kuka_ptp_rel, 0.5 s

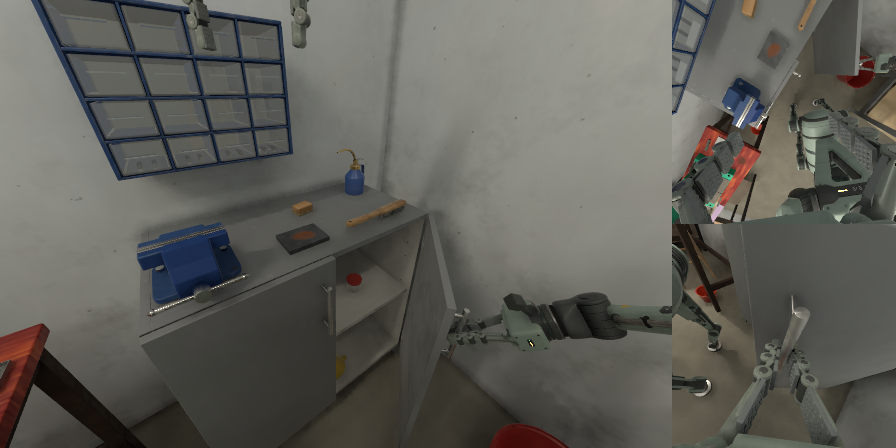R joints 99 56 -141 91 -2 36 -114, 546 -198 224, 15 77 -62, 98 -20 -1, 11. L joints 146 27 -114 64 133 -115 37, 516 189 763, 0 0 -100, 0 -100 0, 116. Torso joints 281. Camera 158 15 717, 85 15 -50, 17 -99 0

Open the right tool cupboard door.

R: PTP_REL {A1 -15.16, A2 -0.35, A3 18.99, A4 -30.51, A5 -12.94, A6 33.25, A7 -3.39}
R: GRIP(0.2)
L: PTP_REL {A1 0.23, A2 0.03, A3 -0.45, A4 0.23, A5 0.27, A6 0.27, A7 -0.09}
